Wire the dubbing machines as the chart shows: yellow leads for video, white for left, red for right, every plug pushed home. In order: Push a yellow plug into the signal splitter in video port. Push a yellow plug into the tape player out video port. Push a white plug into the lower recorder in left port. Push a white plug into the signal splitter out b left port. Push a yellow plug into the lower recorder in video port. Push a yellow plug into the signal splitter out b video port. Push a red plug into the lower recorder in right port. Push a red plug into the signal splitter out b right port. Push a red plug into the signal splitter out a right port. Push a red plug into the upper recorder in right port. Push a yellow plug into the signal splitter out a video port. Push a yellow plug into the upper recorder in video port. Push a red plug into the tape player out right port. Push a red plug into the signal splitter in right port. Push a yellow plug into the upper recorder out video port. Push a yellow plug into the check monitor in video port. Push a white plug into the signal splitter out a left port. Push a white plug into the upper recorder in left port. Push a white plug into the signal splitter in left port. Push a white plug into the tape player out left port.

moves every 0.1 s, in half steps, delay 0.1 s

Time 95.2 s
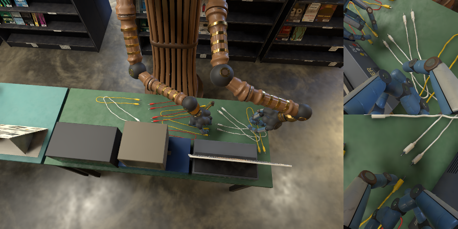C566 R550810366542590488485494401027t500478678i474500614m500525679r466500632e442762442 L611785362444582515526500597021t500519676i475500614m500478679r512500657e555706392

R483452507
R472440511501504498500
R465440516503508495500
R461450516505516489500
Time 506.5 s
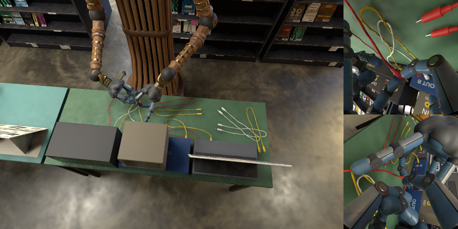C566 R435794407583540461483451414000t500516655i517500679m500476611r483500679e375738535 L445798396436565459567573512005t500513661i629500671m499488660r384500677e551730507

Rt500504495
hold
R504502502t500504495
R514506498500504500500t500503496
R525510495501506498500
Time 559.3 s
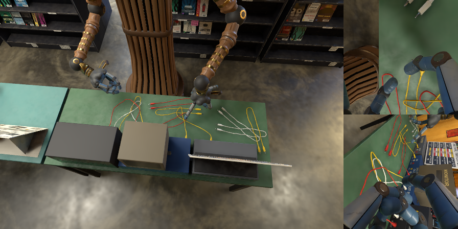C566 R409781418583540461483451414000t500517652i517500679m500476611r483500679e372735546 L540804405510599510570500429025t500523663i646500657m500478662r355500659e582705485

Rt500502499 L394496479
Rt500502500 L400500477
Rt500502500 L408504479e443528453
Rt500502498 L442502487
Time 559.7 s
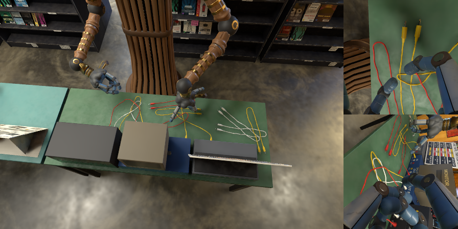C566 R409781418583540461483451414000t500516655i517500679m500476611r483500679e372735546 L516803400510599511570500429025t500523663i646500657m500478662r354500657e571711473

Rt500504495 L479500498
Rt500504494
Rt500504495
Rt500503496 L496498500
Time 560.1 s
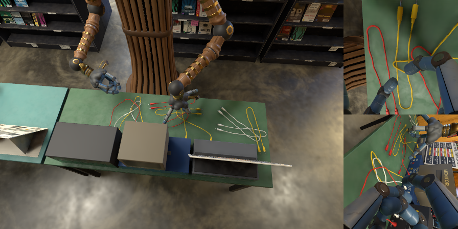C566 R409781418583540461483451414000t500516654i517500679m500476611r483500679e372735547 L509804398511599510570500429025t500523663i646500657m500478662r354500657e566714470

L460498487
L417500474
L403512470
Rt500502499 L415524473
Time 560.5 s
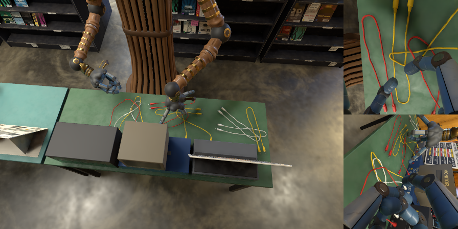C566 R409781418583540461483451414000t500517652i517500679m500476611r483500679e372735547 L500804395510599511570500429025t500523663i646500657m500478662r354500657e561715464

L447532485
Rt500502499 L481536497
Rt500502499 L498536504
Rt500502500 L504532504
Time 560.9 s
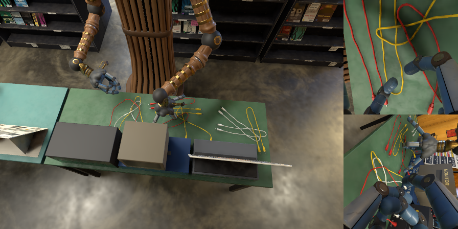C566 R409781418583540461483451414000t500517653i517500679m500476611r483500679e372735547 L488811390511599511570500429025t500523663i646500657m500478662r354500657e550718457

Rt500502500 L504518513
L504506524
Rt500504495 L504500533
L507498539
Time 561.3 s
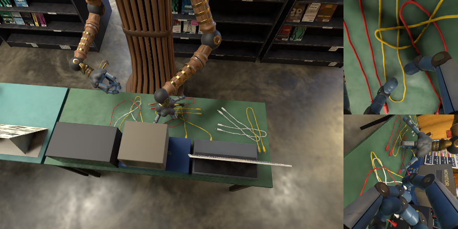C566 R409781418583540461483451414000t500515656i517500679m500476611r483500679e372735547 L489815393510599510570500429025t500523663i646500657m500478662r353500656e550719460

Rt500504494 L508498542r502499502
L506500541
L504498536
L504494527
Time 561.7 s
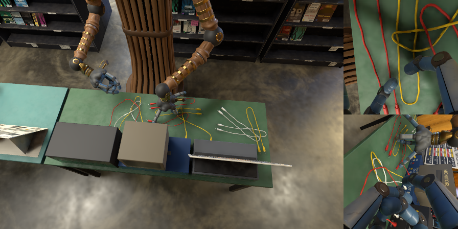C566 R409781418583540461483451414000t500517652i517500679m500476611r483500679e372735547 L490815402510599509570500429025t500523663i646500657m500478662r353500657e554720467

L503478513
Rt500502498 L499460497e503496495
Rt500502499 L500444491
L501438494
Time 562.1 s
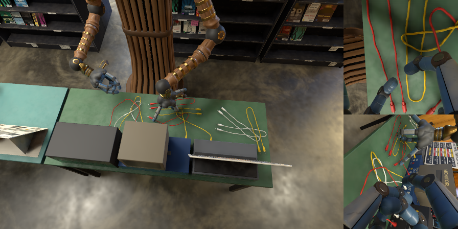C566 R409781418583540461483451414000t500517652i517500679m500476611r483500679e372735546 L491811404510599510570500429025t500523663i646500657m500478662r354500658e557719469

Rt500502500 L502458496r500501500
Rt500502500 L500484500
Rt500502500
Rt500503498
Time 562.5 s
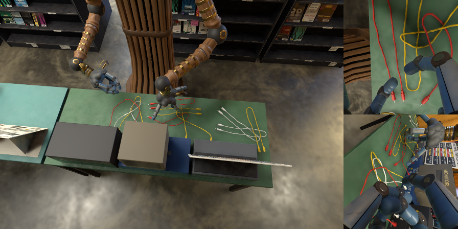C566 R409781418583540461483451414000t500516655i517500679m500476611r483500679e372735547 L491802403510599510570500429025t500523663i646500657m500478662r354500658e559718467

Rt500504495
L497498501
Rt500504494 L493498496500504500500e490504497
L487498489499512502500e485508495
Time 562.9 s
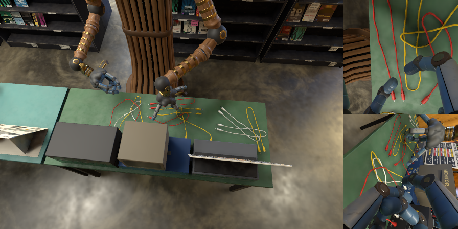C566 R409781418583540461483451414000t500517654i517500679m500476611r483500679e372735547 L491802403510599510570500429025t500523663i646500657m500478662r354500658e558718467

L479496483498518504500e482508491
L471494477496522504500e477508488
Rt500502498 L466494474496526504500e470510487
Rt500502499 L460496473497532505500e466512487
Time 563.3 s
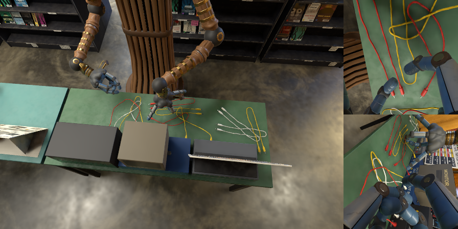C566 R409781418583540461483451414000t500517652i517500679m500476611r483500679e372735547 L485801398509599507559501419025t500523663i646500657m500478662r354500658e554719466

L455496473496536507500e462514487
Rt500502499 L453496472495538506500e460514491
Rt500502499 L451496473495540506500e455514491
Rt500502500 L449496477496544504500e454514493
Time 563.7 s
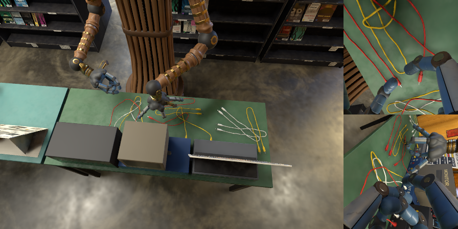C566 R409781418583540461483451414000t500517654i517500679m500476611r483500679e372735547 L475801391506600504534502406025t500523663i646500657m500478662r354500658e546722463

Rt500502500 L451500482497544505500e453516495
Rt500502498 L453502483497542505500e456516498
Rt500504495 L454504488496542504500e457514501
Rt500504494 L459504493496540504500e460514504
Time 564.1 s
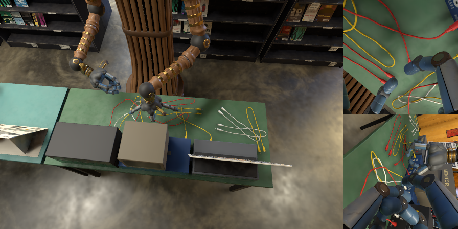C566 R409781418583540461483451414000t500515656i517500679m500476611r483500679e372735547 L464801387503600501501501400025t500523663i646500657m500478662r354500658e536725461

Rt500504495 L463506497498536504500e462514505
Rt500503496 L467506499498532504500e464512504
L472506502497530501500e470508505
L479508503499524502500e475508505
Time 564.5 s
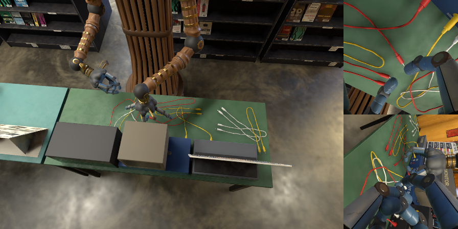C566 R409781418583540461483451414000t500517652i517500679m500476611r483500679e372735547 L456802386501600500473501404025t500523663i646500657m500478662r354500658e528728461

L482506504499518502500e479506505
Rt500502499 L487502503499514502500
L492502503499508502500e492502503
Rt500502499
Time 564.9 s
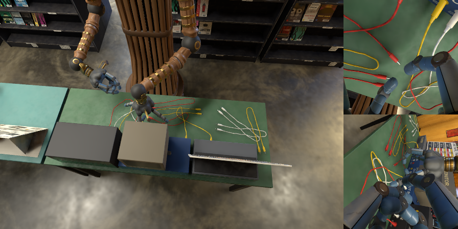C566 R409781418583540461483451414000t500517653i517500679m500476611r483500679e372735547 L453804386500600500460500408025t500523663i646500657m500478662r354500658e524729462

Rt500502499
Rt500502500 L502498501498500499500
Rt500502500
hold
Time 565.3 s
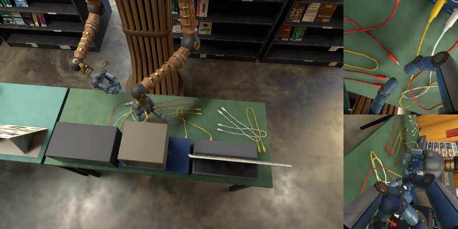C566 R409781418583540461483451414000t500516655i517500679m500476611r483500679e372735547 L452804386500600500460500408025t500523663i646500657m500478662r354500658e523730463

Rt500504495 L505506503500502500500
L510518503
Rt500504494 L513528500500504500500e510496494
L514532498e521490484
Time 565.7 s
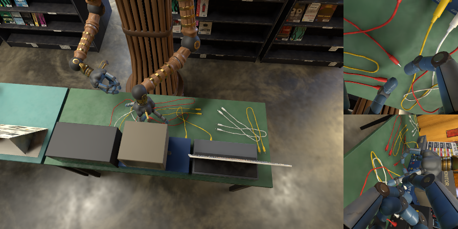C566 R409781418583540461483451414000t500517653i517500679m500476611r483500679e372735547 L454807386500600500459500409025t500523663i646500657m500478662r354500658e523730463

L518534500500504500500
L517534502499504502500e517490488
L511530501e517488484
Rt500502499 L506522501
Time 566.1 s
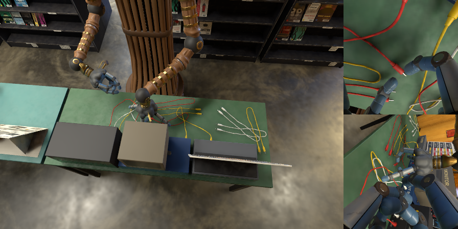C566 R409781418583540461483451414000t500517652i517500679m500476611r483500679e372735547 L457815386500600500456500410025t500523663i646500657m500478662r354500658e527728461

L503518504e504494488
Rt500502499 L499514502
Rt500502499 L499508502
Rt500502500
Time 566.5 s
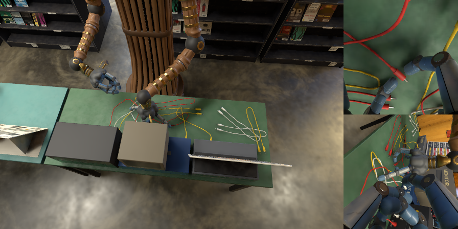C566 R409781418583540461483451414000t500517654i517500679m500476611r483500679e372735547 L457819385500600500456500410025t500522662i646500657m500478662r354500658e528726459

Rt500502500 Lm500499501
Rt500503498
Rt500504495 Lt500499501m500500501
Lt500493501m500506501
Rt500504495 Lt500497500m500502500
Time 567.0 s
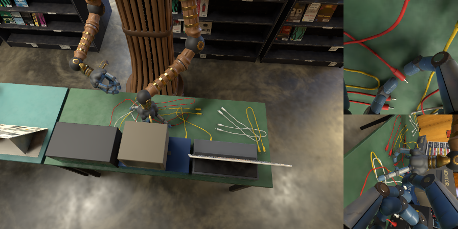C566 R409781418583540461483451414000t500516655i517500679m500476611r483500679e372735547 L457819385499600500456499410024t500522662i646500657m500478662r354500658e528726459

Rt500503496 Lt500497498i497500503m500506497r502500502
L501502503t500494496i493500506m500510494r506500505
Lt500493496i493500506m500512493r508500506
Li492500506r508500507
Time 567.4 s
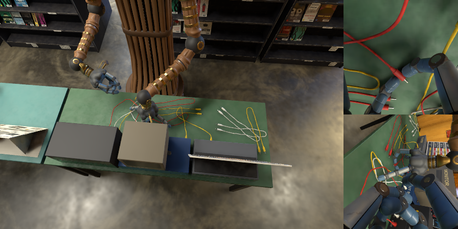C566 R409781418583540461483451414000t500517652i517500679m500476611r483500679e372735547 L457819386499600500456500410011t500516661i644500660m500485660r355500659e528727459

Rt500502498 Lt500496498i492500506r508500506
Rt500502499 Li492500506
Li492500506m500506496r511500509
Rt500502500 Lt500496497i492500506m500507496r511500508
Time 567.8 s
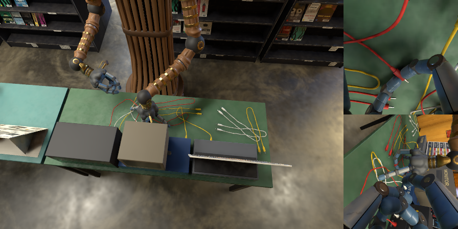C566 R409781418583540461483451414000t500517653i517500679m500476611r483500679e372735547 L457819386499600500456499410006t500513660i639500663m500488659r360500662e529726459

hold
Rt500502500 L504498502
Rt500502498 L504490502t500495497i492500506r508500506
Rt500504495 L502484501i492500506r508500506
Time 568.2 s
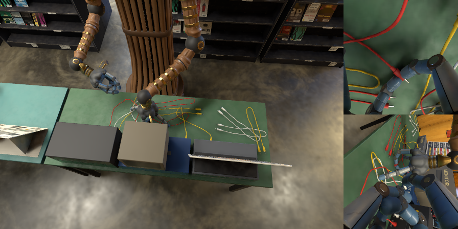C566 R409781418583540461483451414000t500515656i517500679m500476611r483500679e372735546 L457818386499600500456499410005t500513660i637500665m500488659r363500665e529726459

L501482503i492500505m500507495r508500505
Rt500504495 L500480504
Rt500503496 L500480504m500508495r504500502
L501486503i495500502r506500503
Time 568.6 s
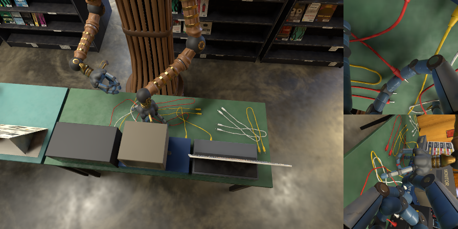C566 R409781418583540461483451414000t500517653i517500679m500476611r483500679e372735547 L457815386499600500456499410005t500513660i627500672m500488660r373500672e530726459

Lt500495497i495500503r506500503
Li494500503r506500503
Rt500502499 Li495500502r505500502
Lt500494497i497500501r505500502
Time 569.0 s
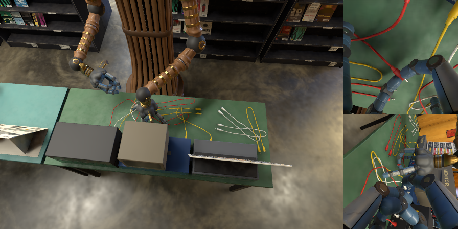C566 R409781418583540461483451414000t500517652i517500679m500476611r483500679e372735547 L457813386499600500456499410005t500513661i621500675m500488660r379500675e530726459

Rt500502499 Li497500501r504499502
Rt500502499
Rt500502500
R504500500t500502500 L501494503502496501500t500494496i498500501m500510494r501500500
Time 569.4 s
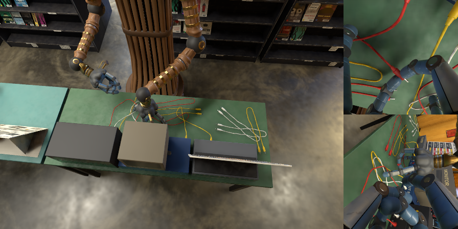C566 R409781418583540461483451414000t500516654i517500679m500475611r483500679e372735547 L457813386499600500456500410005t500512661i617500676m500488661r384500677e530726459

R510502498t500503498 L504486504504488504500
R514502498t500504495 L507480504507480508500
R517502497 L509474504509474509500
R518502496t500504495 L510470507509472509500
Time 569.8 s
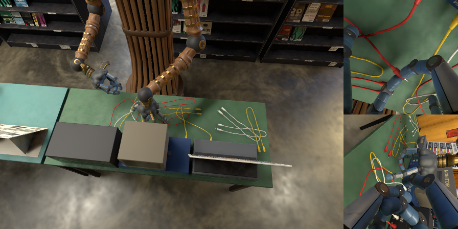C566 R411781417583540461483451414000t500516654i517500679m500476611r483500679e372735546 L458810386495600503466502406004t500512662i615500677m500488661r385500677e530727461

R519504494t500503496 L508472506509472509500m500509494
R521506495 L508476506511472510500t500494496m500508494
R523506494 L509480504510470512500
R525506495 L512482504510470512500m500508495
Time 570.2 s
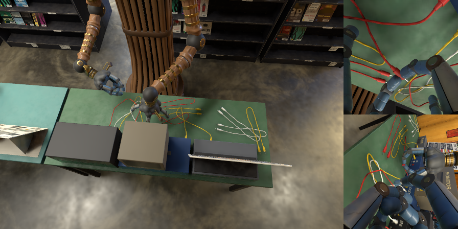C566 R415783416583540461483451414000t500517652i517500679m500476611r483500679e372735545 L460804388486599508487507401004t500512662i615500677m500488662r385500677e530729466

R525506495t500502498 L508486506511472510500t500495497m500507495
R525506495t500502499 L506490505509472509500
R526506493 L505494507509472509500t500496497
R525506495t500502500 L506496505511472510500m500506496
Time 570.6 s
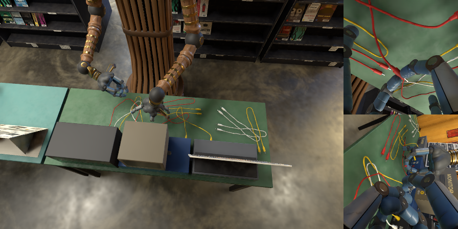C566 R421784414583540461483451414000t500517653i517500679m500476611r483500679e373736544 L461801388476596511509514401004t500512662i615500677m500488662r385500677e528731471

R525506495 L506496505511472510500
R523508494t500502500 L506496505508472511500t500497497m500505496
R524508492t500502498 L505498507508472511500
R524506492t500504495 L506498505511472510500t500497498m500505497
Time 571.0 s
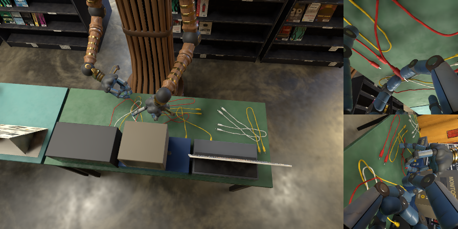C566 R427786412583540461483451414000t500515656i517500679m500476611r483500679e373736542 L462801389465593512529522407005t500513662i615500677m500488662r385500677e525734477

R523506494 L506498505511472510500i501500500m500505496
R525508495t500504495 L506498505509472509500t500496497m500506496
R527508496t500503496 L506496505509472509500
R525508495 L504498506508472511500i499500500
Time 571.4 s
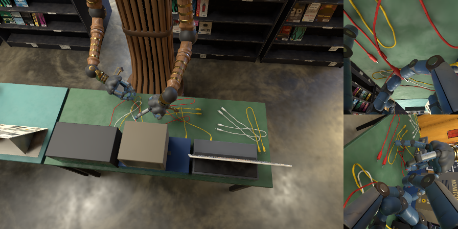C566 R432788410583540461483451414000t500517653i517500679m500476611r483500679e374737540 L463800390456589510546532417005t500513662i616500677m500488662r385500677e520736483

R523506494 L504498504508470511500
R526506493 L504498506511470510500
R525508495t500502499 L504498506511472510500
R525508495 L504498504509472509500
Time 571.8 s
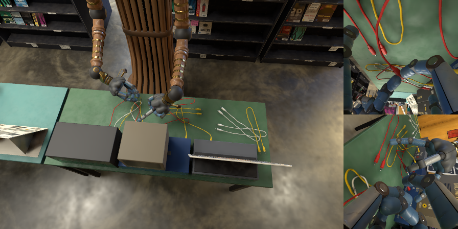C566 R438790408583540461483451414000t500517652i517500679m500476611r483500679e375737538 L463800390447584505561542433005t500513662i615500677m500488662r385500677e513738490

R525508495t500502499 L504498504509472509500
R523506494t500502499 L504498506509472509500
R521506493t500502500 L504498506511472510500
R523506494t500502500 L502498505510472512500
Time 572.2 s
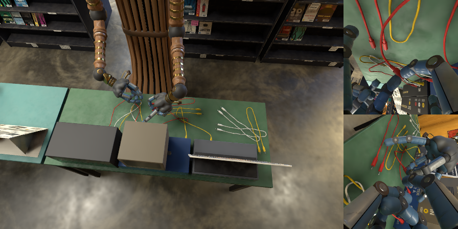C566 R443792407583540461483451414000t500516654i517500679m500475611r483500679e376738535 L464799391440580498570552451005t500513662i615500677m500488662r385500677e503739495

R523506494t500503498 L503498504508472511500
R521504495t500504495 L502498505509472509500
R519504494 L504500506509470509500
R518504496t500504495 L502500505509470509500e446494513
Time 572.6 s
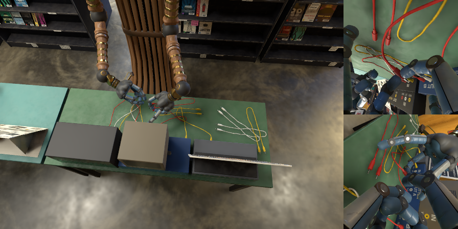C566 R448793405583540461483451414000t500516654i517500679m500476611r483500679e377738533 L465799391435575490574561471005t500513662i615500677m500488662r385500677e493739500

R518504496t500503496 L502498505511472510500
R517504497 L503498504511472510500
R514504498 L503498504509472509500
R512504499 L500498504509474509500e449490508
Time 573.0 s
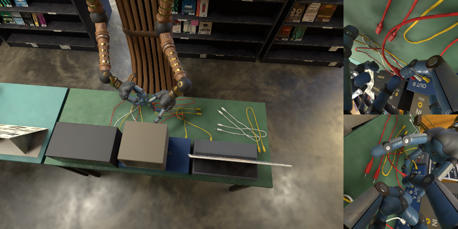C566 R452794404583540461483451414000t500517652i517500679m500476611r483500679e378739531 L465799391432571480573568492005t500513662i615500677m500488662r385500677e482737503

R512502499t500502498 L500498504509474509500
R510502498t500502499 L501500503507478508500
R510502498 L501500503504484504500
R509500500t500502500 L501500503503490504500
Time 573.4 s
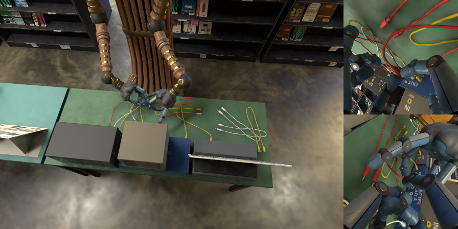C566 R454795403583540461483451414000t500517653i517500679m500476611r483500679e378739530 L466799391432568472568573509005t500513662i615500677m500488662r385500677e472735504

L499498502502496501500
Rt500502500
Rt500502498 L501498503500500500500
Rt500504495 L501500503
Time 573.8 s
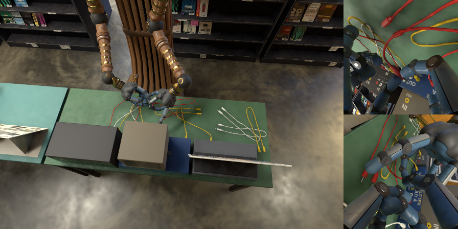C566 R455795403583540461483451414000t500515656i517500679m500476611r483500679e378739529 L466799391432567471567573512005t500513662i615500677m500488662r385500677e469734505

R505502498
R517506493502500501500t500504495
R526508488
R528510485502498501500
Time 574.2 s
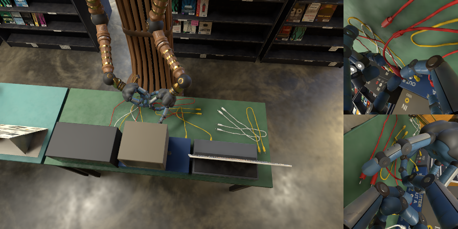C566 R458796401583541461483452414000t500517653i517500679m500476611r483500679e379739528 L465799391432567471567573512005t500513662i615500677m500488662r385500677e469734505

R527510487
R522508491
R513506496t500502498
Rt500502499
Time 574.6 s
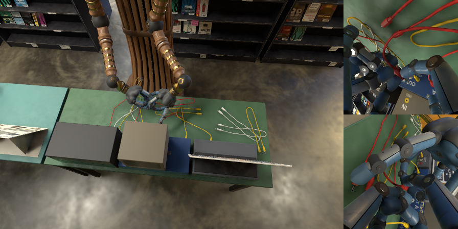C566 R463799399583541462484452413000t500517652i517500679m500476611r483500679e381740523 L466799391432567471567573512005t500513662i615500677m500488662r385500677e469734505

hold
Rt500502499
Rt500502500
Ri492500499r508500498
hold
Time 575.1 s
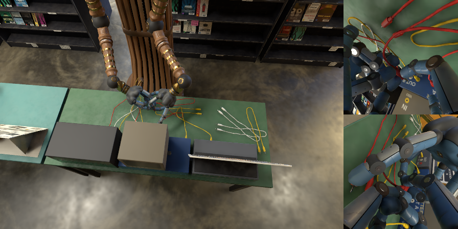C566 R463799398583541462484452414000t500516656i517500679m500476611r483500679e381740522 L466799391432567471567573512005t500513662i615500677m500488662r385500677e469734505

Rt500504495i491500498r509500498
Ri492500497r508500497
Rt500504494i488500494r510500496
Ri486500492r511499495
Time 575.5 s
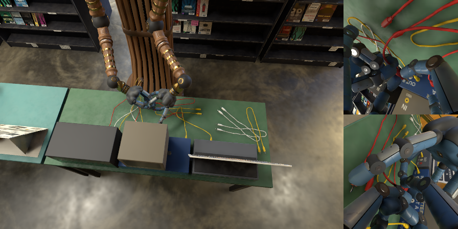C566 R463799398583541462484452414000t500516654i511500679m500476611r489500678e381740522 L466799391432567471567573512005t500513662i615500677m500488662r385500677e469734505

Ri484500490r512499494
Rr515500491
Rr516500490
Rt500502499
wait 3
R502500501
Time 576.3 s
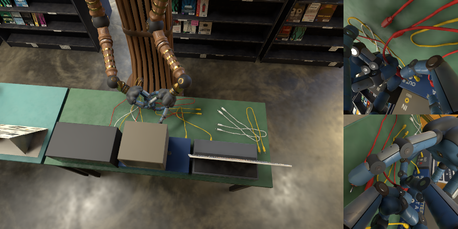C566 R463799398583541462484452414000t500517653i511500679m500476611r490500679e381740522 L466799391432567471567573512005t500513662i615500677m500488662r385500677e469734505

hold
R502500501
hold
hold
